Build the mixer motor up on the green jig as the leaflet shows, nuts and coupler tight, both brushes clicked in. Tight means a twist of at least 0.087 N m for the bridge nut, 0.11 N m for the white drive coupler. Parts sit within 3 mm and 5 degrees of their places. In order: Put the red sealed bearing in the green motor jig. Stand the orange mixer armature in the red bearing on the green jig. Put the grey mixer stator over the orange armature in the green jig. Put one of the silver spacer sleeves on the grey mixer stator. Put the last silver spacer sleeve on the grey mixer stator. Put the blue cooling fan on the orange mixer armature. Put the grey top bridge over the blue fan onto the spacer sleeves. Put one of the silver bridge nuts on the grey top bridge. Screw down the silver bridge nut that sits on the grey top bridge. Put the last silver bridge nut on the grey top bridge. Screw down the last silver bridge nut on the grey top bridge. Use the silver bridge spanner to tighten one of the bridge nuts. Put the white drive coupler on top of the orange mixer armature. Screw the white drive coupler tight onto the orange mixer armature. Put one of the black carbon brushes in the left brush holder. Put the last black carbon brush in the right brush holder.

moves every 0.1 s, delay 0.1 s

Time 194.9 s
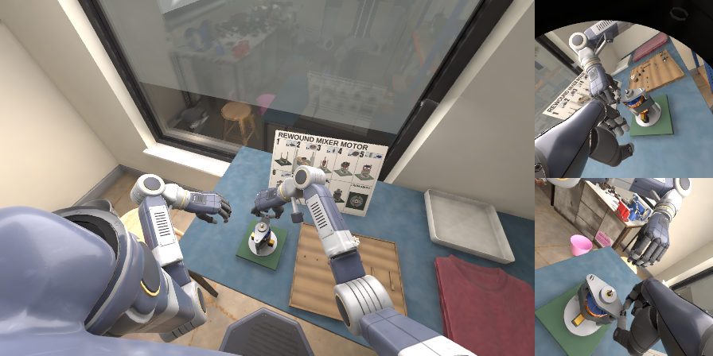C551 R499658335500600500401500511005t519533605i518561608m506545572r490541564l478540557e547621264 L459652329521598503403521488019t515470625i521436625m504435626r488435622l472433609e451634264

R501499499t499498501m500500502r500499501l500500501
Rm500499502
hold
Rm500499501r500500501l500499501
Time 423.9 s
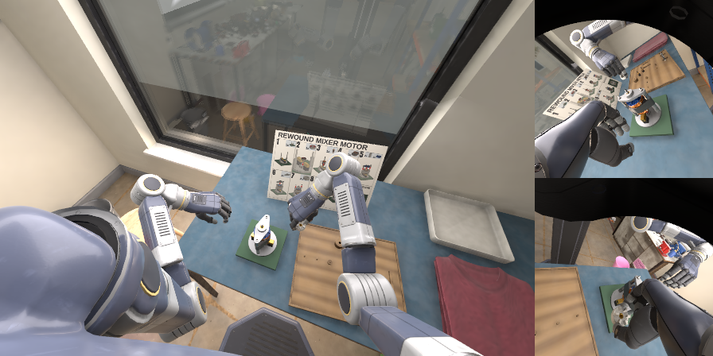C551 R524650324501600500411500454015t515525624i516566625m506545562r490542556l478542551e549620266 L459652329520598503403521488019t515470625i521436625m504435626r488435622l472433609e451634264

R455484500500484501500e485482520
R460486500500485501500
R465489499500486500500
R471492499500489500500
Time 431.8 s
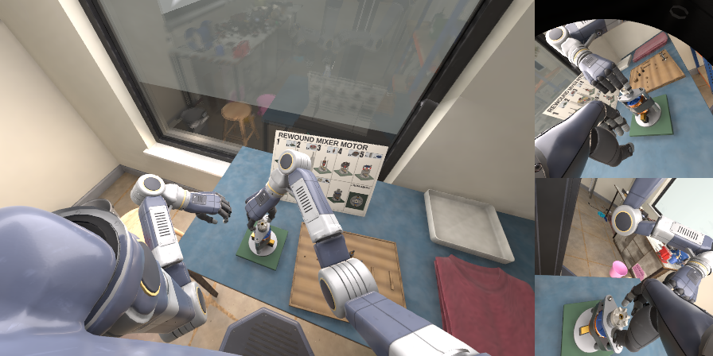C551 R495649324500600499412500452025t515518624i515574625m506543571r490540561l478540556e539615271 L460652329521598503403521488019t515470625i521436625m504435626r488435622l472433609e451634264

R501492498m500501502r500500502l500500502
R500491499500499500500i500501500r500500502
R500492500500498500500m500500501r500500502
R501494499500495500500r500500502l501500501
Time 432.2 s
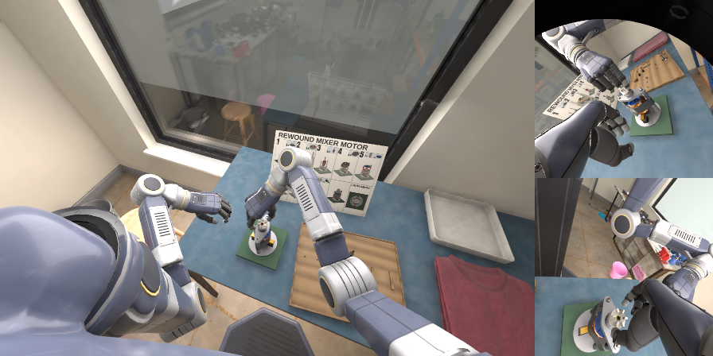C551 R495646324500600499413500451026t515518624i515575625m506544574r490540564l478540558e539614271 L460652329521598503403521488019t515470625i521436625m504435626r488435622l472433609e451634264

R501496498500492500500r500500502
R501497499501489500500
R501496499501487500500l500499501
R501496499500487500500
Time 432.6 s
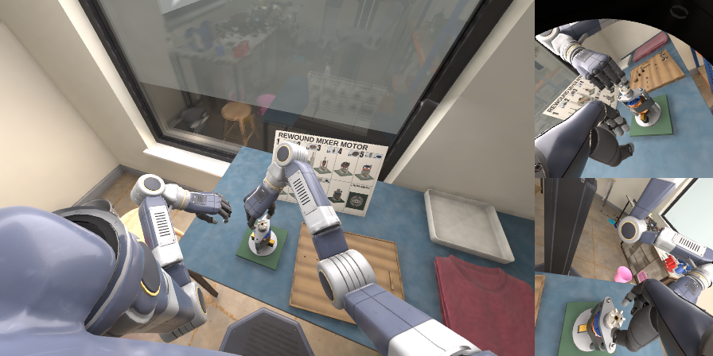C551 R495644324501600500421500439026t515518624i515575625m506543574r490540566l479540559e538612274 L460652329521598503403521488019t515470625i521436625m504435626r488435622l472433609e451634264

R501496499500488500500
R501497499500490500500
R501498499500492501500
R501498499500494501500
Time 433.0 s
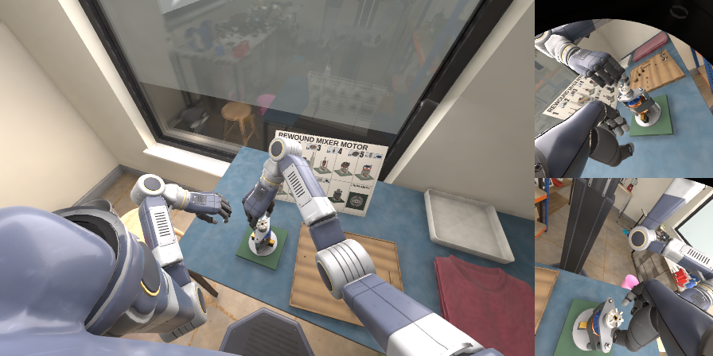C551 R495643324500600500432500427026t515518624i515575625m506543574r490540566l479539560e537608278 L460652329521598503403521488019t515470625i521436625m504435626r488435622l472433609e451634264

R501499498500496500500
hold
R500499499501499500500
hold
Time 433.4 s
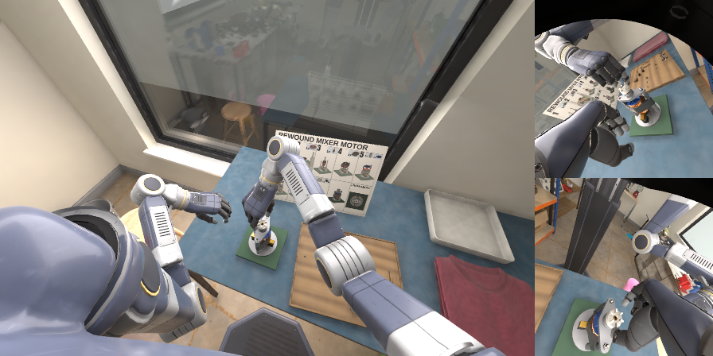C551 R495643324500600500436500423026t515518624i515575625m506543574r490540566l479539560e537606279 L460652329521598503403521488019t515470625i521436625m504435626r488435622l472433609e451634264

hold
R501500499500500500500
hold
R501499498
hold
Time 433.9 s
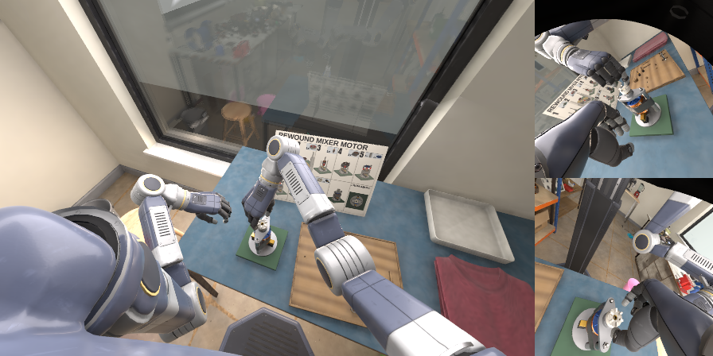C551 R495643324500600500437500423026t515518624i515575625m506543574r490540566l479539560e537606279 L460652329521598503403521488019t515470625i521436625m504435626r488435622l472433609e451634264

hold
R501500499t500508500i500493500
R502501499t500511500i500489500
R502501498
R501502498t500503500i500497500l500500499
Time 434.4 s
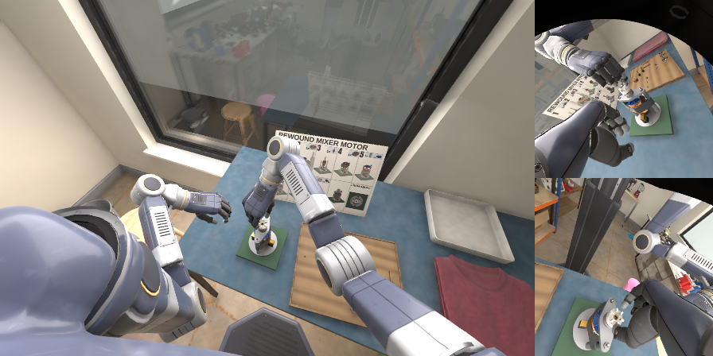C551 R496643324500600500437500423015t515526624i515568625m506543574r490540566l479539560e537606279 L460652329521598503403521488019t515470625i521436625m504435626r488435622l472433609e451634264

R500505498i500499500l500501500
R500508498t500501500i500498500
R501506498t500506498i500492498m500500498r500500498l500500499
R501503498500504500500t500501500i500499500m500501500r500501500l501500500
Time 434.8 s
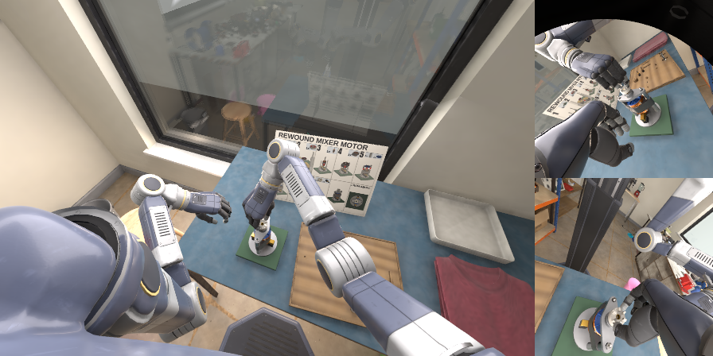C551 R496646324500600500436500423011t515528624i516565625m506543574r490540566l478539560e537607278 L460652329521598503403521488019t515470625i521436625m504435626r488435622l472433609e451634264

R500502498500523500500t500506499i500495499m500500499r500500499l501500499
R500502499500543500500t501510498i501491498m500500497r500500497l501500497
R501502499500552500500t502513497i502488497r500500497
R502502498500554500500i502489497m500500497r500500497
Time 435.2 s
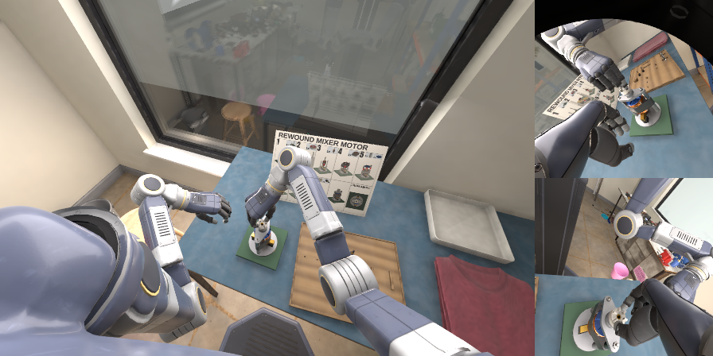C551 R495646324500600500410500457008t515530624i515563625m506544571r490540564l479539558e539614272 L460652329521598503403521488019t515470625i521436625m504435626r488435622l472433609e451634264

R501502498500554500500m500500497r500500497l500500498
R501502499500554500500t501509498i501491498m500500497l500500498
R501502499500554500500t501507498i500493498m500500497r500500497l500501498
R501502498500554499500t501506499i500495499m500500497r500501497l500501498
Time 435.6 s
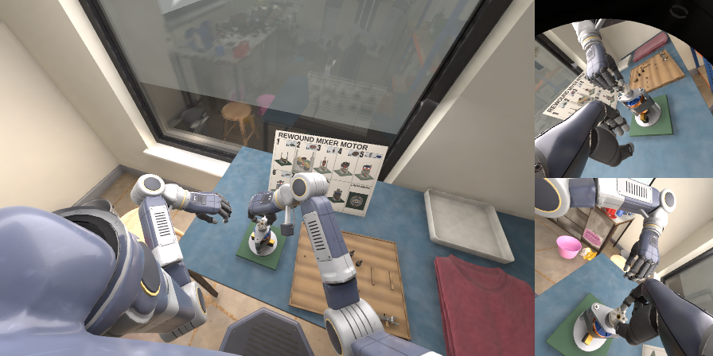C551 R495646324500600500407500537007t514531624i516563625m506544568r490540560l479539555e541626254 L460652330521598503403521488019t515470625i521436625m504435626r488435622l472433609e451634264

R501502498500554499500t501504499i500496499m500500497l500501498
R501502498500553500500t501502499i500498499m500501499r500502499l500501499e494506478
R501502499500553500500t501502500i500499500m500500501r500501501l500500501
R501502499500554499500t501501500m500500503r500500503l500500502
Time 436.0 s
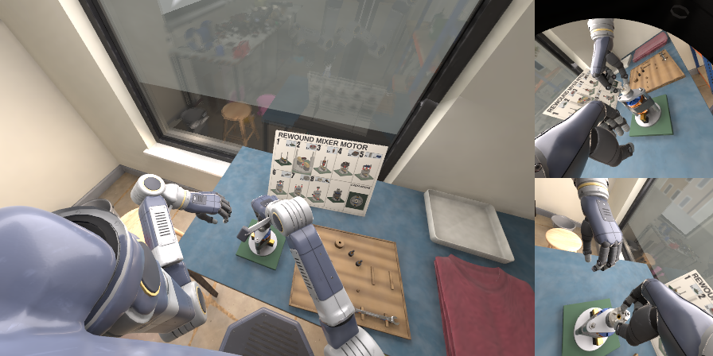C551 R495646324499600499463500593009t514530624i515563625m507544565r490541558l479541553e540631242 L460652330521598503403521488019t515470625i521436625m504435626r488435622l472433609e451634265

R501502499500554499500t501503499i500497499m500500503l500499502
R500502499500554499500t501504499i500496499r500500501
R500502499500555499500
R501500498500551499500t502506499i501495499
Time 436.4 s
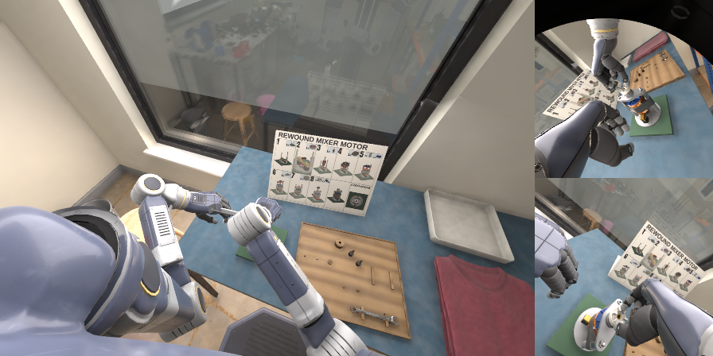C551 R495646325499600500543500590009t514530624i515563625m507544568r490541561l478540555e532628244 L460652330520598503403521488019t515470625i521436625m504435626r488435622l472433609e451634265

R501493497500531499500t502508498i501493498m500500498r499501498l501501499
R501487497500507500500m500500497l501501498
R501489498500479500500t501505499i501494499r500501497
R501496498500457500500t499494502i499506502m500500504r500499504l500499503
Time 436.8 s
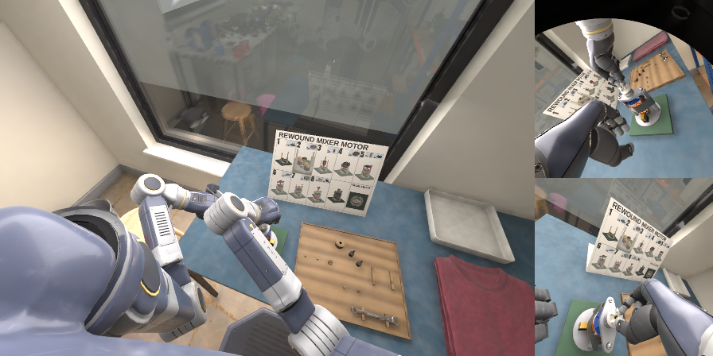C551 R495643324500600500568500573000t516537622i516557623m507544566r490542559l479541554e524623249 L460652329521598503403521488019t515470625i521436625m504435626r488435622l472433609e452634264

R501499498500449500500r500499504
R501500499500514500500
R500500499m499500502r500500502l500500502
Rm499500502r500500502l500500502
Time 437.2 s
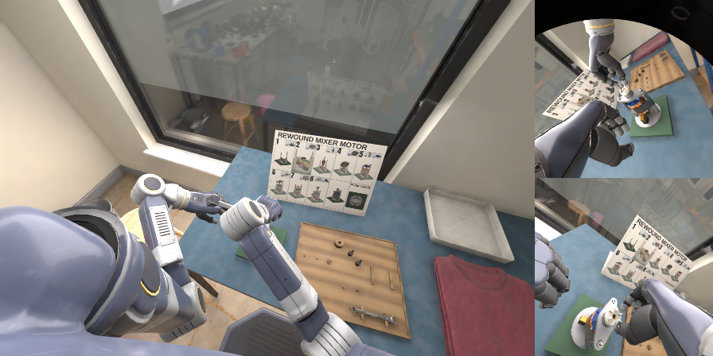C550 R495643324499600499552501585009t515530624i515564625m507544570r490541562l478540557e528626247 L459652330520598503403521488019t515470625i521436625m504435626r488435622l472433609e450634265

Rr500500502
Rm500500502r500500502
R502499498500493500500t500502500i500498500m500500503r500499502l501499501
R501499499501474500500t501507499i501494499m500500501r500499501l501500500
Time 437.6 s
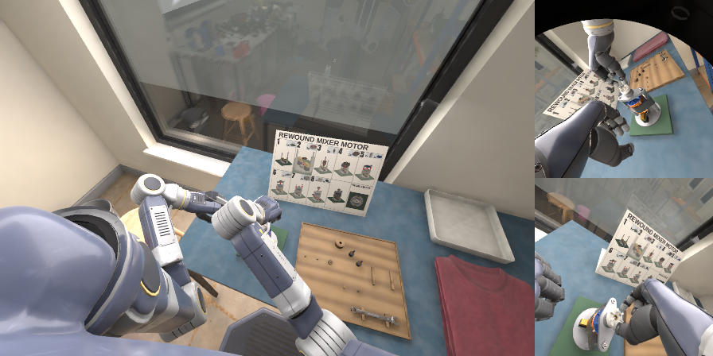C551 R495643324500600500555500583009t515530624i515564626m506544572r490541565l478540559e527625248 L460652330521598503403521488019t515470625i521436625m504435626r488435622l472433609e451634264

R500499500501458501500t500502500i500498500m500500502r500499501l501500501
R500499500500452500500t501506498i501494498m500500499r500500499l500500499
R500499499501450500500t500498500i500501500m500500501r500500501l500500501
R500499498501450501500
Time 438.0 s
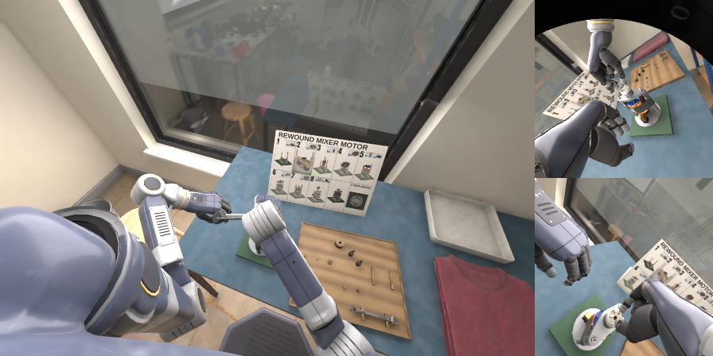C551 R495643324500600500496500600001t515535623i516559625m506544573r490540566l479539559e536629243 L460652330521598503403521488019t515470625i521436625m504435626r488435622l472433609e451634264

R500499499500451501500i499503501r500500501
R501500500500451500500
R501500499500450500500
R501499499500450501500
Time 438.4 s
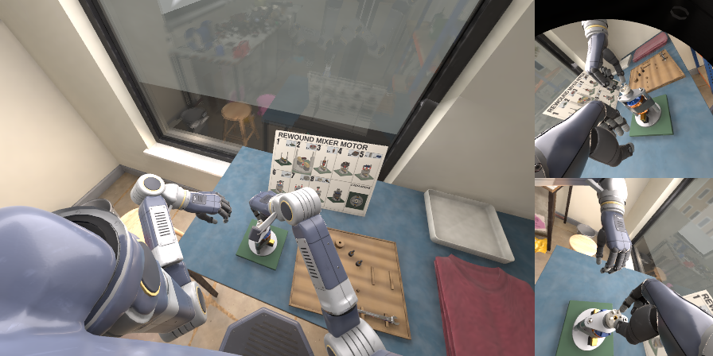C551 R495643324501600500428500569005t515532624i516561625m506544574r490540567l479539560e541630245 L460652330521598503403521488019t515470625i521436625m504435626r488435622l472433609e451634264

R501499499500450501500e497486533
R501499499500450500500e495481536
R500499499500450500500
R500499499500450500500
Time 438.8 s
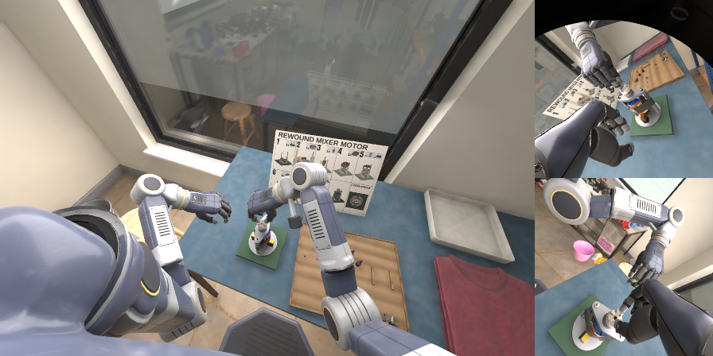C551 R495643324500600501400500500005t515532624i515561625m506544574r490540567l479539560e540624259 L459652330520598503403521488019t515470625i521436625m504435626r488435622l472433609e451634264

R501499498500451500500
R501499498500451500500
R502499499500457500500
R501498499500476500500
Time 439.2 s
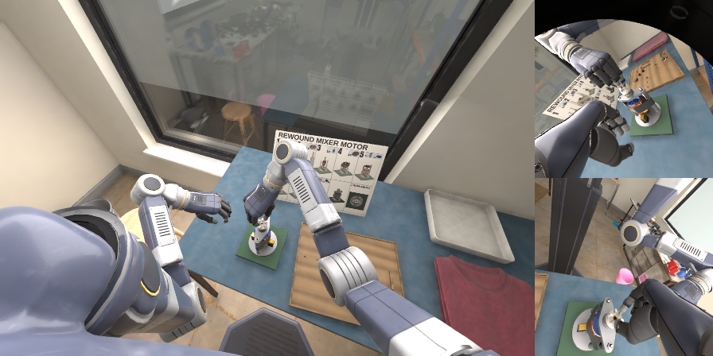C551 R495643324500600500427500431005t515532624i515561625m506544574r490540567l479539560e539611275 L459652329520598503403521488019t515470625i521436625m504435626r488435622l472433609e451634264

hold
hold
hold
R501508499t500497500i500503500
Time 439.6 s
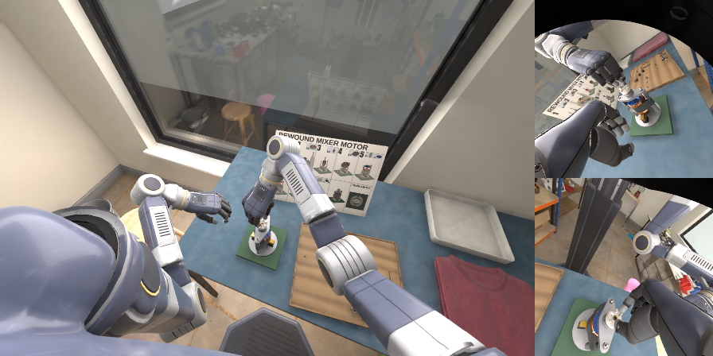C551 R495643324500600500437500422005t515532624i515561625m506544574r490540567l479539560e538606279 L460652329521598503403521488019t515470625i521436625m504435626r488435622l472433609e451634264

R501514499500504500500
R500510499500523500500
R500505499500543500500
R501502499500552501500i499501500
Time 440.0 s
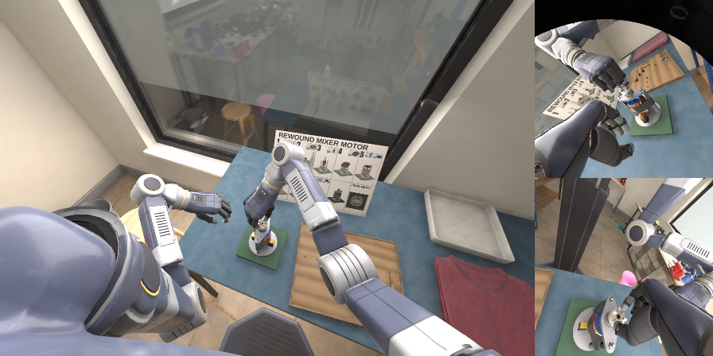C551 R495646324500600500420500440010t515529624i516563625m506544574r490540567l479539560e539610276 L460652329521598503403521488019t515470625i521436625m504435626r488435622l472433609e451634264

R501501498500554500500t500501500
R501501498500554500500t500505499i500496499m500500499r500500498l500500499
R501501499500554500500t501510498i501492498m500500497r500500497l500500497
R501501499500554500500t501511498i501491498l501500497
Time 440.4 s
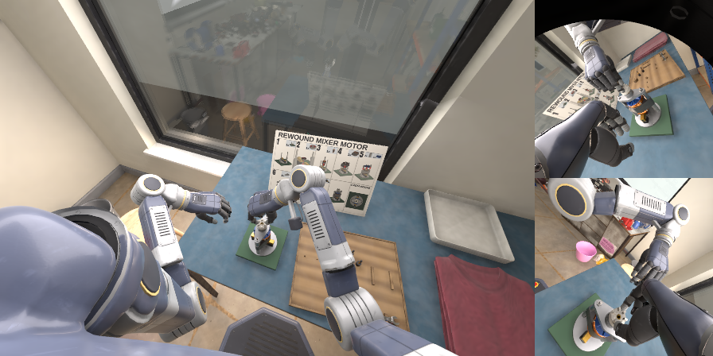C551 R495646324500600500401500517009t514529624i515563625m506544574r490540566l479539559e542624259 L459652330521598503403521488019t515470625i521436625m504435626r488435622l472433609e451634264

R501501498500554500500t502510498m500500497r500500497
R501501498500554500500t502509498i501492498m500500497r500500497l501501497e497510468
R501501498500554500500t502506498i501494498m500500497e494506477
R500502499500554500500t501504499i500496499m500500497r500500497
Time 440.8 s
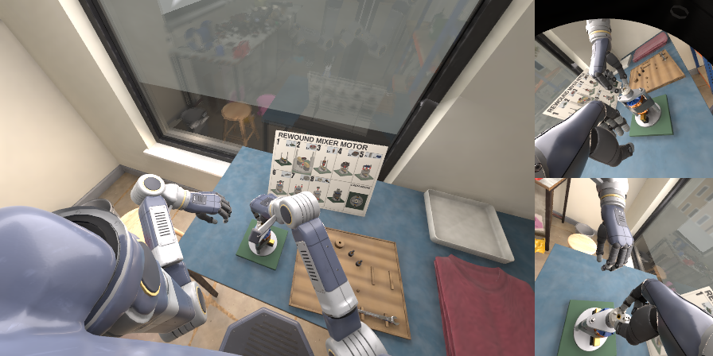C551 R495646324500600500445500583008t514531624i515563625m506544570r490540562l479540556e542630244 L459652330521598503403521488019t515470625i521436625m504435626r488435622l472433609e451634264

R500502499500554500500t501503499i500497499m500500497r500501498l500500498
R500501498500554500500t501503500i500498500l500500499
R501501498500555500500m500499500r500501500l500500501
R500501499500555499500m500500501r500500501
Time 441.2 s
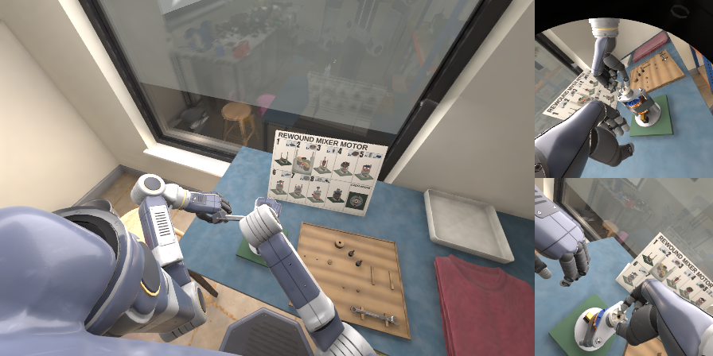C551 R495646324499600500523500597008t514530624i515563625m506544567r490541560l479540554e536630243 L460652330520598503403521488019t515470625i521436625m504435626r488435622l472433609e451634264

R500500499500550499500t501502500m500500502
R500494498500531500500i500498500m500500502r500500502l500500501
R501487498500508500500t502501500i500499500m500500502l500499502
R501488498500480500500m500500502r500500502
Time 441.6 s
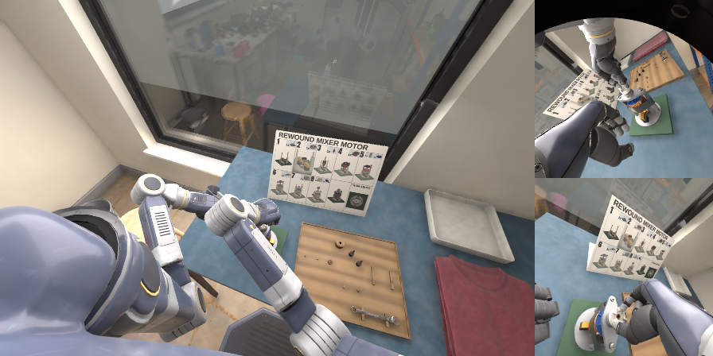C551 R495645324499600500572500569007t514531624i515563626m506544569r490541561l479540555e524623249 L460652330521598503403521488019t515470625i521436625m504435626r488435622l472433609e451634264

R501495498500457500500t501498500i500502500m500500502r500500502
R502499498501448500500t500498500m500500502r500500502l500500502
R501499499501447500500i500501500m500500502r500500502
R500500499501447500500m500500502r500500502l500500502
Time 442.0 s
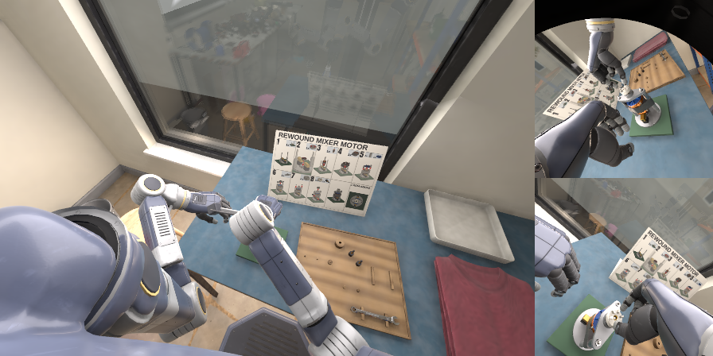C551 R495643324499600500517500598009t515530624i515564625m507543571r490541564l479539558e533628245 L460652330521598503403521488019t515470625i521436625m504435626r488435622l472433609e451634264

R500500499501447500500m500500502
R501499499500447500500m500500502r500499501
R501499499500446500500e503496515
R501499499500446501500
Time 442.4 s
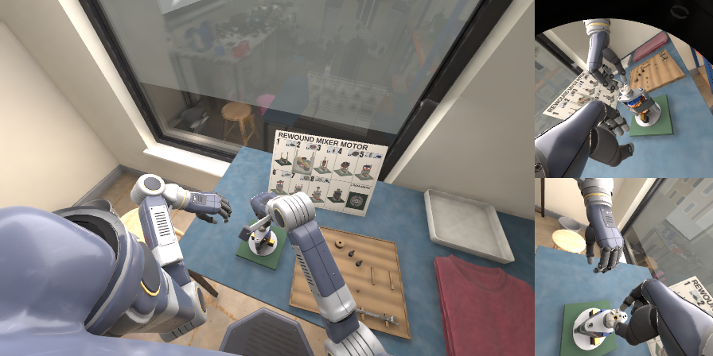C551 R495643324501600500440501580009t515530624i515564625m507543574r490540566l478539559e541630244 L460652330521598503403521488019t515470625i521436625m504435626r488435622l472433609e451634264

R500499499500447501500
R500499500500447501500
R500499499500446501500
R501499499500446500500
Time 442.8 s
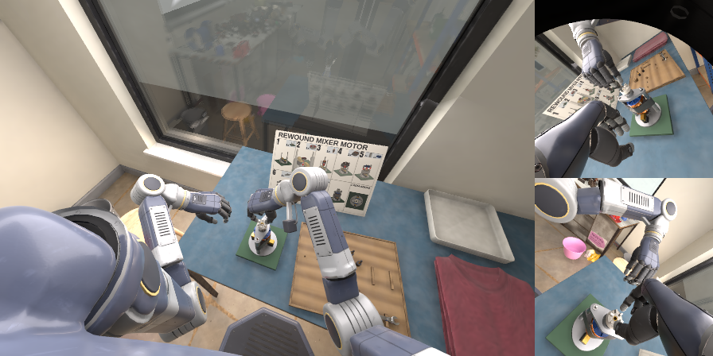C551 R495643324500600501401500511009t515530624i515564625m507543574r490540566l478539559e541625256 L459652330521598503403521488019t515470625i521436625m504435626r488435622l472433609e451634264

R501499499500447500500
R501499499499447500500
R501500499500451500500
R501506499500470500500
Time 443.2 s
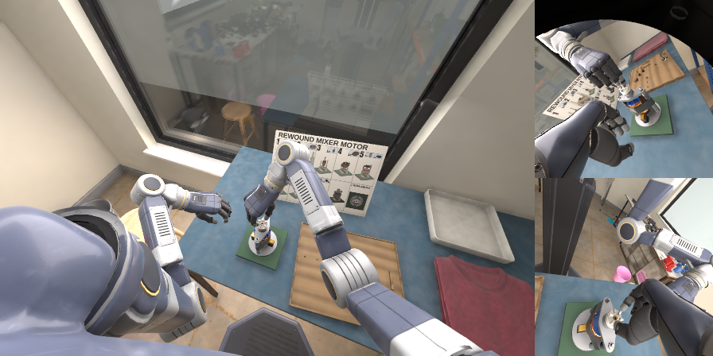C551 R495643324500600500424500435009t515530624i515564625m507543574r490540566l478539559e540612274 L459652329520598503403521488019t515470625i521436625m504435626r488435622l472433609e451634264

R501512498500494500500
R501510498500521500500
R501504499501543500500e507532470
R501501499500552500500
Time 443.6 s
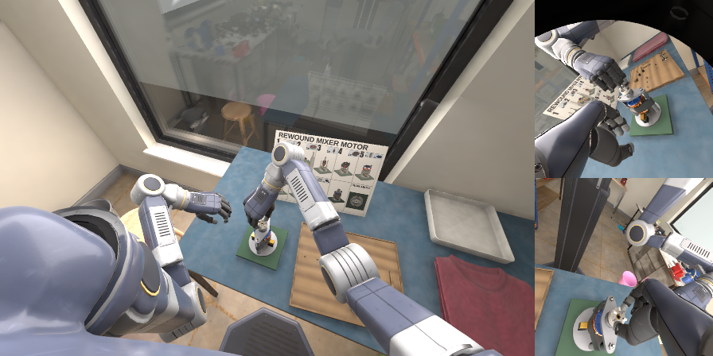C551 R495646324500600500421500439010t515529624i515564625m507543574r490540566l478539559e540610276 L460652329521598503403521488019t515470625i521436625m504435626r488435622l472433609e451634264

R501501498500554501500
R501502499500555500500
R501502499500555500500
R501501498500554500500i499500500
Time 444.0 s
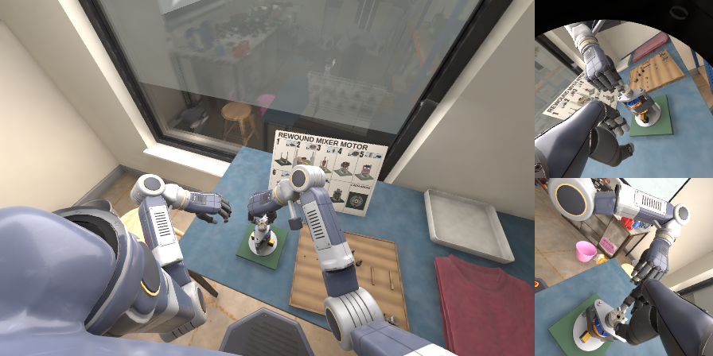C551 R495646324500600500401500517010t515529624i515564625m507543574r490540566l478539559e542624259 L459652330521598503403521488019t515470625i521436625m504435626r488435622l472433609e451634264

R501501498500554500500
R501502499500554501500t501501500
R501501499500554501500
R501501499500554500500
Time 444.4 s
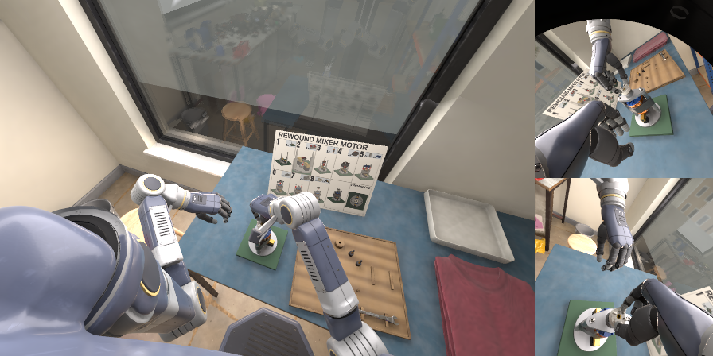C551 R495647324499600500445500583010t514529624i515564625m507543574r490540566l478539559e542630244 L460652330521598503403521488019t515470625i521436625m504435626r488435622l472433609e451634264

R500501499500554500500t501501500
R500502499500555500500e477494506
R500502499500555499500t501502500
R500501498500554499500
